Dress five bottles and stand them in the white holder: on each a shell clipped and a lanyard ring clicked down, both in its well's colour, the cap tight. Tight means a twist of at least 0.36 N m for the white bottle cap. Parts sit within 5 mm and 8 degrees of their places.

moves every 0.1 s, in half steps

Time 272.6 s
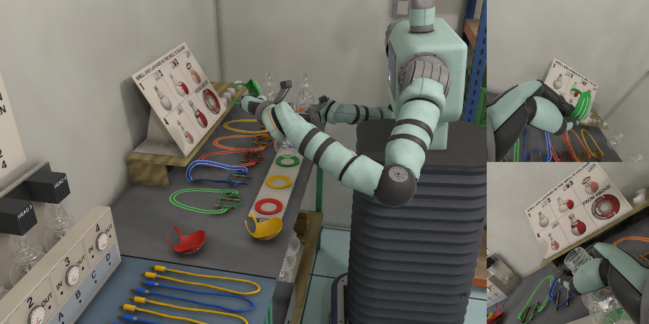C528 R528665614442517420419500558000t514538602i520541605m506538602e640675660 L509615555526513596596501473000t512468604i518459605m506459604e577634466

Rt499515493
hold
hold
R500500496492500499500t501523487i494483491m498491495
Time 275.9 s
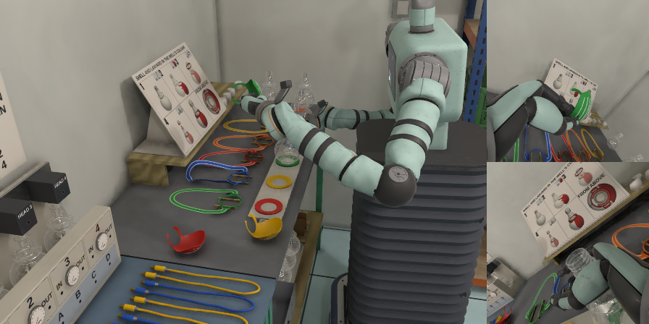C528 R527668612442509419419507559011t509510604i518544605m505522577e641676656 L509615555526513596596501473000t512468604i518459605m506459604e577634466

Ri499494497m500501494
Ri499493496m500501494
Rt500502501i499494496m500501495
Rt498489500i499495496m500502494
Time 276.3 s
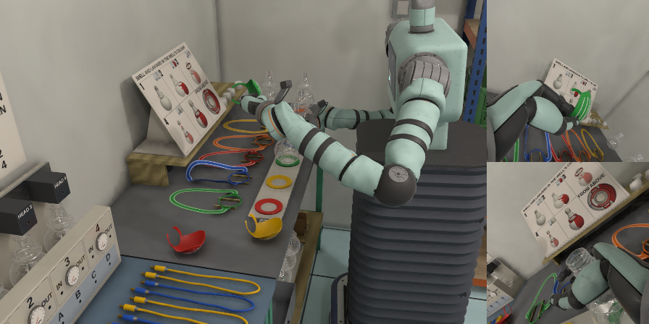C528 R527668612442509419419507559007t509510604i517536600m505523570e641676656 L509615555526513596596501473000t512468604i518459605m506459604e577634466

Rt498489501i500496496m500502495
Rt498488500i500496496m500502495
Rt498490499i500496496m500502495
Ri499496496m500502495
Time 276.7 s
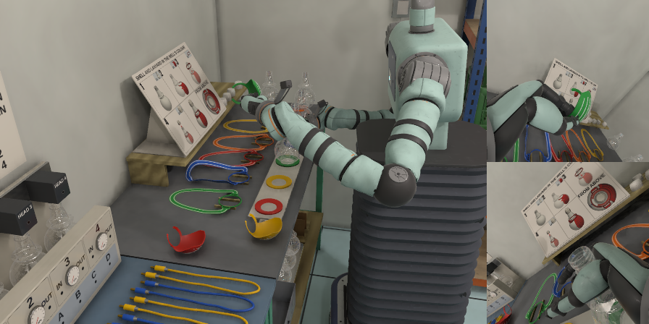C528 R527668612442509419419507559020t507495604i517531596m505525566e641676656 L509615555526513596596501473000t512468604i518459605m506459604e577634466

Ri500497495m500502494
Rm500502494
Ri500498496
Ri499498495
Ri499498495
Ri499498495
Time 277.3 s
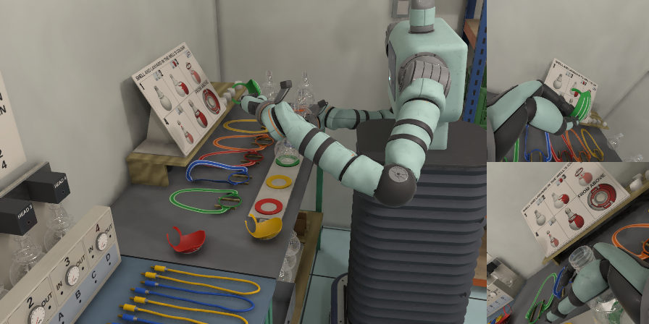C528 R527668612442509419419507559020t506493604i516526587m505525565e640676656 L509615555526513596596501473000t512468604i518459605m506459604e577634466

Ri500499495
Rm500503495
Ri500499495m500502494
Ri500499495
Ri500499494
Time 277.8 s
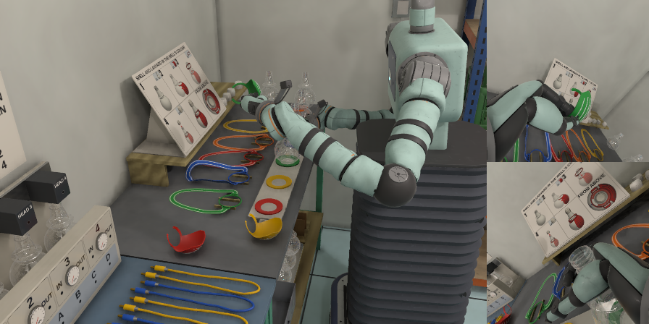C528 R527668612442509419419507559020t506493604i516525581m505526565e640676656 L509615555526513596596501473000t512468604i518459605m506459604e577634466

Ri500500495
Ri500500495
Ri500500495
Ri500501495
Ri500501495
Ri500501495
Ri500501495
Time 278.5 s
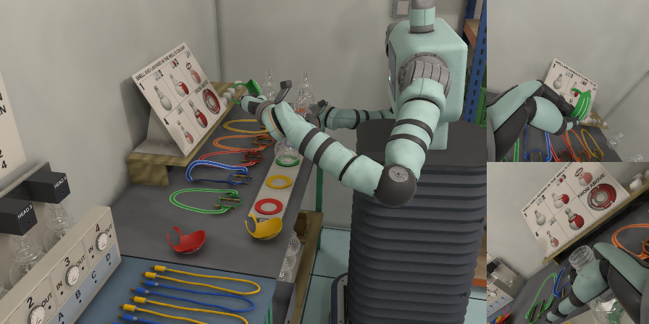C528 R527668612442509419419507559020t506493604i516526569m505526565e640676656 L509615555526513596596501473000t512468604i518459605m506459604e577634466

Ri500502495
Ri500502495
Ri501502496
R502494502i501502496
R502490502i501502496
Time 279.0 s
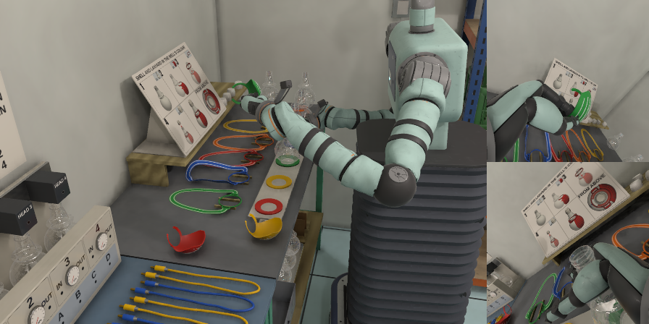C528 R527668612442509419419507559021t506493604i517528563m505526564e640676656 L509615555526513596596501473000t512468604i518459605m506459604e577634466

R502484502i501502496
R504482502i500502496
R504480502i500502496e493500512
R502480502e491500511
